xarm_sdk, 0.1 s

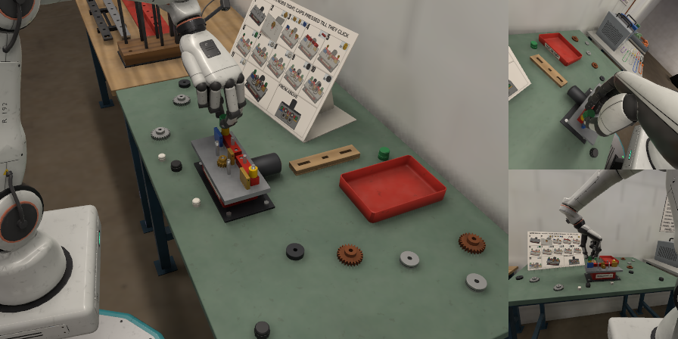R 501 258 142, 1 0 -100, 39 -92 0, 16, tips 22 45 177, 34 82 179, 8 83 178, -15 61 79, -31 59 72. Base. Camera 358 -676 755, 17 75 -64, 98 -22 0
arm.set_servo_cartesian([500.8, 258.5, 142.2, 179.9, -0.8, 23.2])
arm.set_gripper_position(98)
arm.move_thumb(21.6, 45.4, 176.9)
arm.move_index(34.3, 81.8, 178.8)
arm.move_middle(8.1, 82.9, 177.7)
arm.move_ring(-14.6, 61.0, 79.1)
arm.move_little(-31.4, 59.5, 71.7)
base.move(0.0, 0.0, 0.0)

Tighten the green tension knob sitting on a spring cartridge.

arm.set_servo_cartesian([500.2, 257.7, 142.1, 180.1, -0.2, 2.7])
arm.set_gripper_position(7)
arm.move_thumb(22.3, 56.2, 174.2)
arm.move_index(31.9, 71.9, 175.5)
arm.move_middle(8.1, 78.2, 175.7)
arm.move_ring(-14.2, 60.5, 79.4)
arm.move_little(-31.3, 59.4, 71.7)
base.move(-0.1, 0.1, 0.0)
